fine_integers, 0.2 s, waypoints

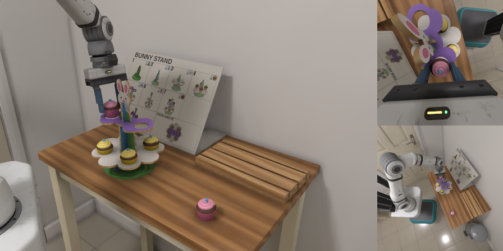R 408 297 182, 3 -16 -99, -98 -18 0, 49. Base. Camera 210 -640 553, 40 81 -42, 90 -44 0
40796,29734,18174,23264,-19414,1907,4942,0,0,0

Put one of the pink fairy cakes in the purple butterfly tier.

40801,29724,17459,23317,-19468,1888,4709,-15,3,6
